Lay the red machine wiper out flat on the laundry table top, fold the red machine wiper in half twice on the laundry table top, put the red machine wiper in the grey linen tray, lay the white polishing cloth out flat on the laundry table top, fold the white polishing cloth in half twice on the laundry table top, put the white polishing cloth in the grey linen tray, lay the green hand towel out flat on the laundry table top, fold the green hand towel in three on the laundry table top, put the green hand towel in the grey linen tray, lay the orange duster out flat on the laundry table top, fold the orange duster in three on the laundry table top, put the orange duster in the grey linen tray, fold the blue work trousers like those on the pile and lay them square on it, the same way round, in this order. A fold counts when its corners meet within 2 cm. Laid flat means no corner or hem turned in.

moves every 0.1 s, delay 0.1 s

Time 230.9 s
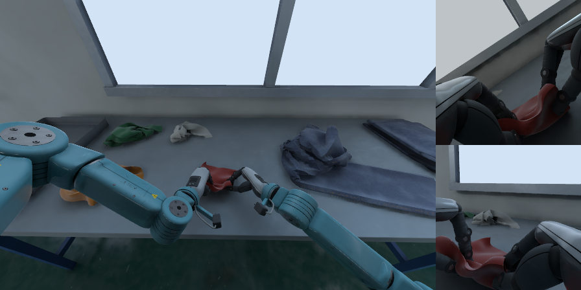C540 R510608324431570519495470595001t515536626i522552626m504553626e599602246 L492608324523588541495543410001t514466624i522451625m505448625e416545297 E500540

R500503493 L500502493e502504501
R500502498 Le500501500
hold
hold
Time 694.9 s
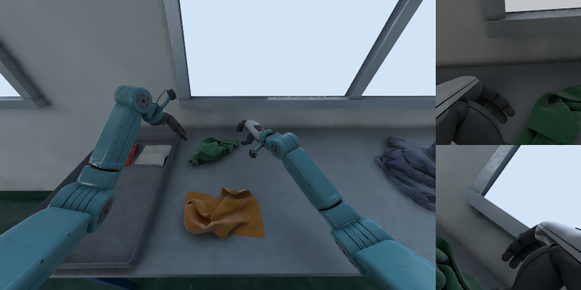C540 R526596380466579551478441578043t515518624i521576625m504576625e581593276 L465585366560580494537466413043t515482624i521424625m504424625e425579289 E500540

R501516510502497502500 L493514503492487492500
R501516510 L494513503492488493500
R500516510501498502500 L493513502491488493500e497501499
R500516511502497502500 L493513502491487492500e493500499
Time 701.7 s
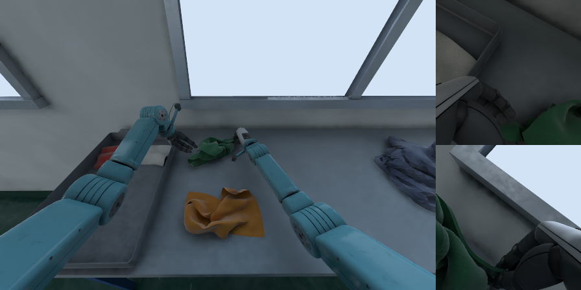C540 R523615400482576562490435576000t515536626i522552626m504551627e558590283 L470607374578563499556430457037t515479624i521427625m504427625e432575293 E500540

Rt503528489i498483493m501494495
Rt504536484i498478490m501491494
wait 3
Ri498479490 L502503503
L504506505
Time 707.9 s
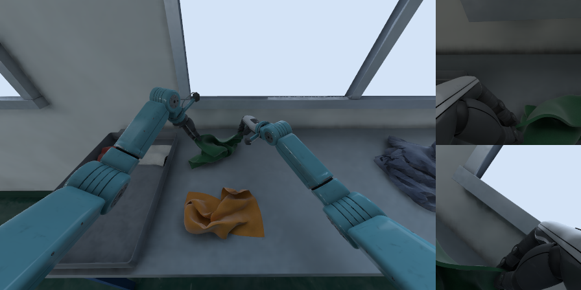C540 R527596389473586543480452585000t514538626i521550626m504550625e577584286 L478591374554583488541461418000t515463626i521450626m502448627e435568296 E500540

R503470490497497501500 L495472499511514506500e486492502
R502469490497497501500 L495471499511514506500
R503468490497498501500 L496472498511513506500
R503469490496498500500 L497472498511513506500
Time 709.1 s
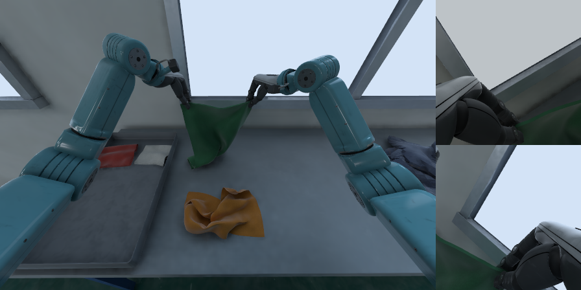C540 R529551374467589530473460588000t514538626i521550626m504550625e585565293 L473551370533593512491516402000t515463626i521450626m502448627e421558297 E500540

R500455486498498500500e501470508 L498459492513512501500
R500456486498498501500e499471506 L498459492512511500500
R500459487 L498460493509507500500
R500461489501500500500 L499461493505504499500
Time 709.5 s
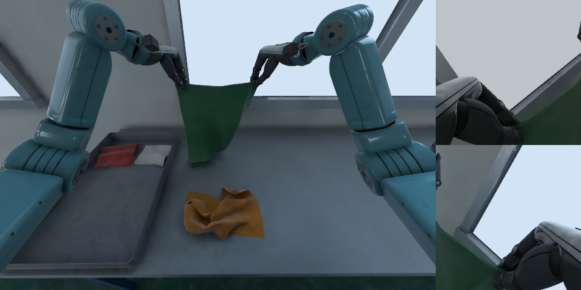C540 R529533368466590527471462588000t514538626i521550626m504550625e585554297 L473533367535591523475533409000t515463626i521450626m502448626e418553298 E500540

R500463492 L500463494502502499500
R500462493501500501500 L500463494502501499500
R500462492501500501500 L499462494502501500500
R500462491 L499461494503501499500
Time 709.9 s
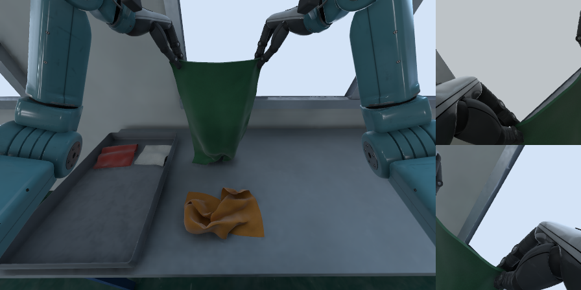C540 R529515364465589529471461587000t514538626i521550626m504550625e582540298 L472515364537589526473537411000t515463626i521450626m502448626e420541299 E500540

R500462492501500500500 L498462494503501499500
R500465493 L498465494502501499500
R500478496501500500500 L499477496
hold
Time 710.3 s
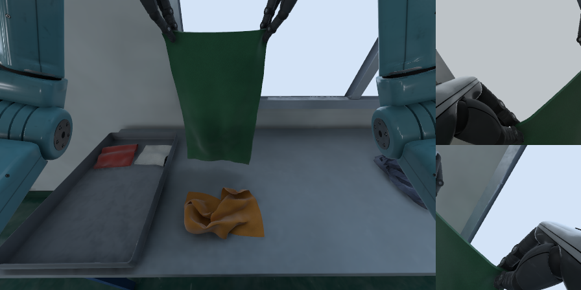C540 R529501361465589530471460587000t514538626i521550626m504550625e580530299 L472501362538588528472540413000t515463626i521450626m502448626e422531299 E500540

hold
R500500501
hold
hold
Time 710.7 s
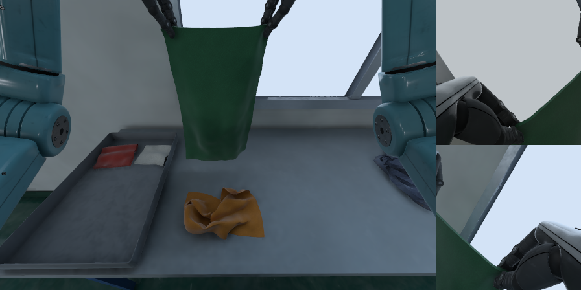C540 R529501362465589530471459587000t514538626i521550626m504550625e580529298 L472501362538588528472540413000t515463626i521450626m502448626e422531299 E500540

hold
hold
hold
hold
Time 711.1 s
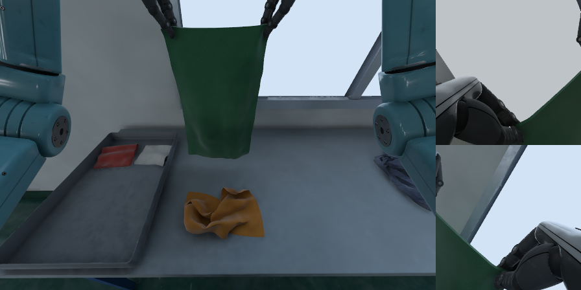C540 R529501362465589530471459587000t514538626i521550626m504550625e580529298 L472501362538588528472540413000t515463626i521450626m502448626e422531299 E500540

hold
hold
hold
hold
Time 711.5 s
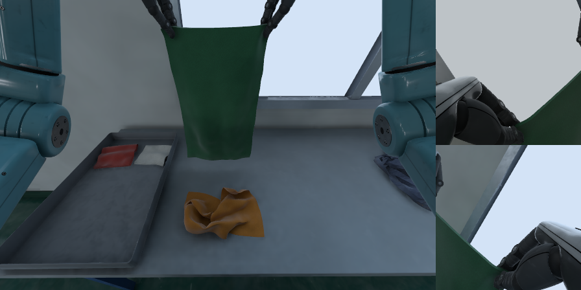C540 R529501362465589530471459587000t514538626i521550626m504550625e580529298 L472501362538588528472540413000t515463626i521450626m502448626e422531299 E500540

hold
hold
hold
hold
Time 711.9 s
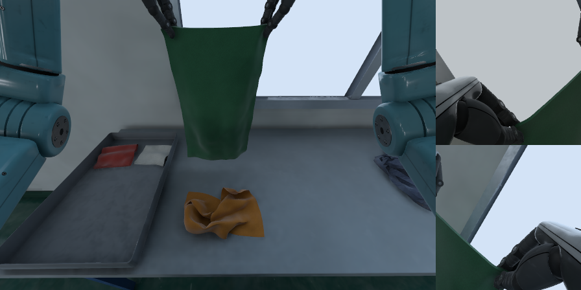C540 R529501362465589530471459587000t514538626i521550626m504550625e580529298 L472501362538588528472540413000t515463626i521450626m502448626e422531299 E500540

hold
hold
hold
hold
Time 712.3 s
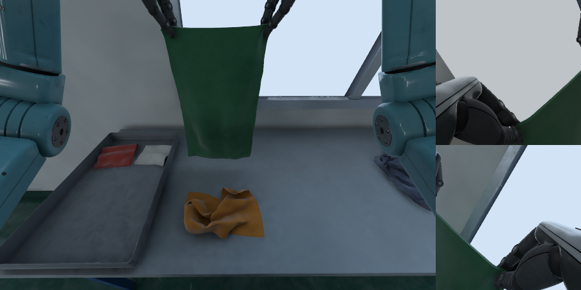C540 R529501362465589530471459587000t514538626i521550626m504550625e580529298 L472501362538588528472540413000t515463626i521450626m502448626e422531299 E500540

hold
hold
hold
hold
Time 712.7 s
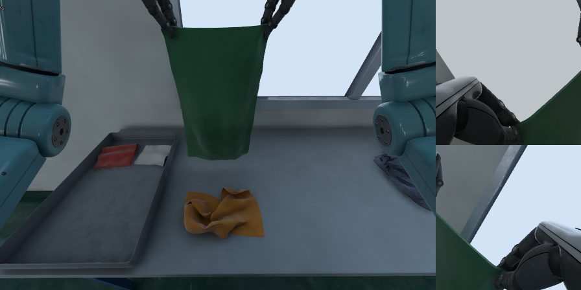C540 R529501362465589530471459587000t514538626i521550626m504550625e580529298 L472501362538588528472540413000t515463626i521450626m502448626e422531299 E500540

hold
hold
hold
hold
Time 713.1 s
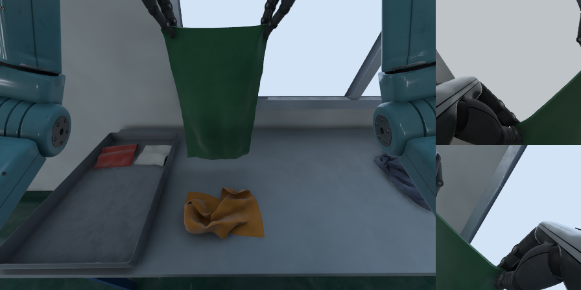C540 R529501362465589530471459587000t514538626i521550626m504550625e580529298 L472501362538588528472540413000t515463626i521450626m502448626e422531299 E500540

hold
hold
hold
hold
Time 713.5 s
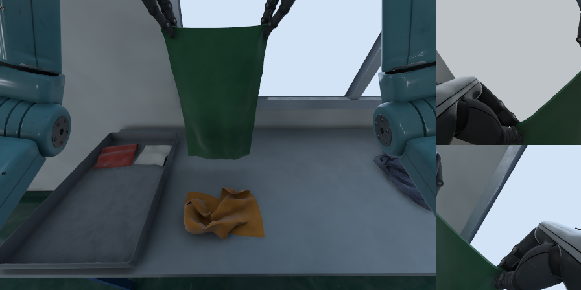C540 R529501362465589530471459587000t514538626i521550626m504550625e580529298 L472501362538588528472540413000t515463626i521450626m502448626e422531299 E500540

hold
hold
B499495500
B498486500
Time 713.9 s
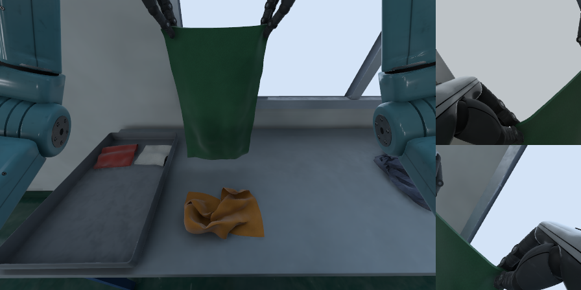C540 R529501362465589530471459587000t514538626i521550626m504550625e580529298 L472501362538588528472540413000t515463626i521450626m502448626e423531299 E500540

B497476500
B496467500
B495458500
B494451500
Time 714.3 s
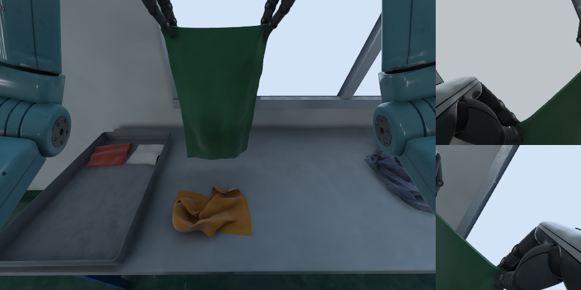C540 R529501362465589530471459587000t514538626i521550626m504550625e578529299 L472501362538588528472540413000t515463626i521450626m502448626e420531299 E500540

B492445500
B492441499
R501500499 B492437499
B491434500
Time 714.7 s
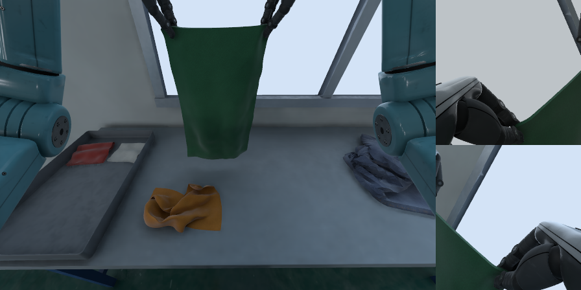C540 R529501361465589530471459587000t514538626i521550626m504550625e580529299 L472501362538588528472540413000t515463626i521450626m502448626e422531299 E500540

B491433500
B491433500
B492435500
B492438500
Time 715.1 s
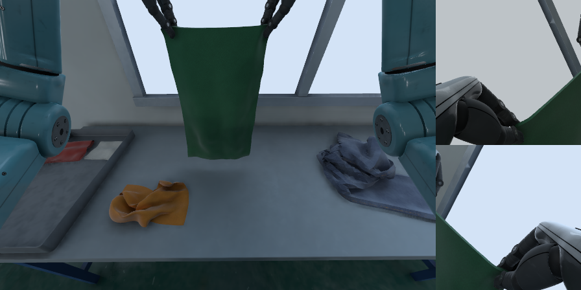C540 R529501361465589530471459587000t514538626i521550626m504550625e576530299 L472501362538588528472540413000t515463626i521450626m502448626e418531300 E500540

B493442500
B493448500
B494455500
B495462500
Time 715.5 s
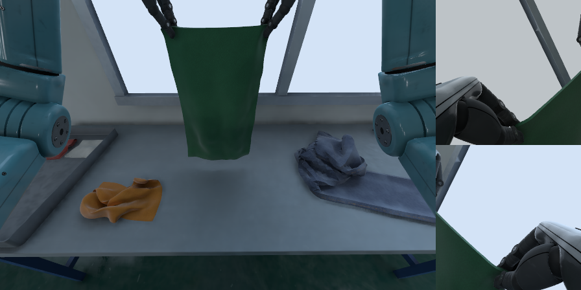C540 R529501361465589530471459587000t514538626i521550626m504550625e579530299 L472501362538588528472540413000t515463626i521450626m502448626e422531299 E500540

B496470500
B497479500
B498489500
hold
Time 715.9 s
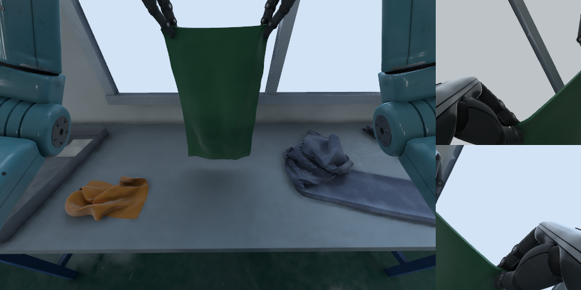C540 R529501361465589530471459587000t514538626i521550626m504550625e579530299 L472501362538588528472540413000t515463626i521450626m502448626e421531299 E500540

hold
hold
hold
hold
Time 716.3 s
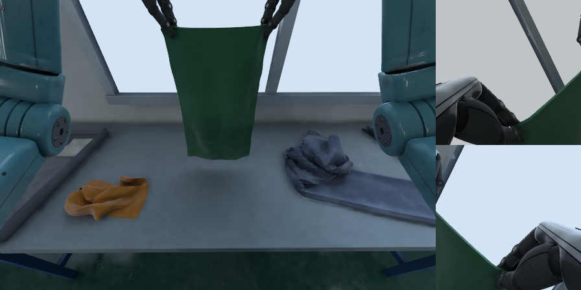C540 R529501361465589530471459587000t514538626i521550626m504550625e580530298 L472501362538588528472540413000t515463626i521450626m502448626e422531299 E500540

hold
hold
hold
hold
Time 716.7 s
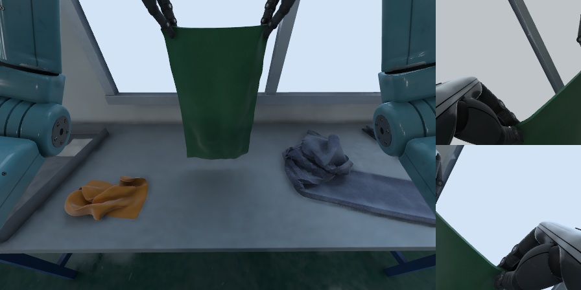C540 R529501361465589530471459587000t514538626i521550626m504550625e580530298 L472501362538588528472540413000t515463626i521450626m502448626e422531299 E500540

hold
hold
hold
hold
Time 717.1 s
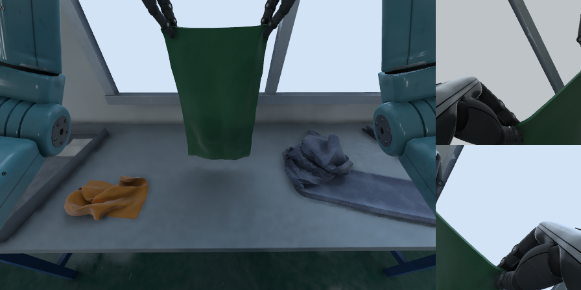C540 R529501361465589530471459587000t514538626i521550626m504550625e580530298 L472501362538588528472540413000t515463626i521450626m502448626e422531299 E500540

hold
hold
hold
hold
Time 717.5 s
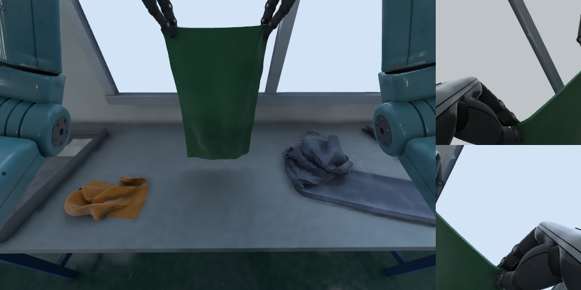C540 R529501361465589530471459587000t514538626i521550626m504550625e580530298 L472501362538588528472540413000t515463626i521450626m502448626e422531299 E500540

hold
hold
hold
hold
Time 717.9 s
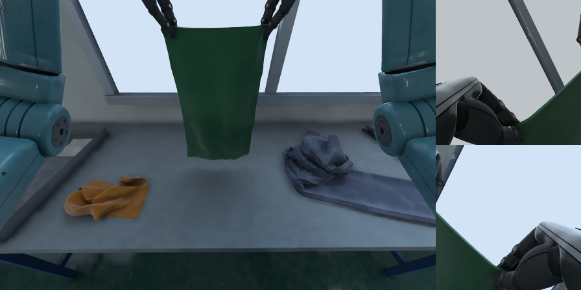C540 R529501361465589530471459587000t514538626i521550626m504550625e580530298 L472501362538588528472540413000t515463626i521450626m502448626e422531299 E500540

hold
hold
hold
hold
hold
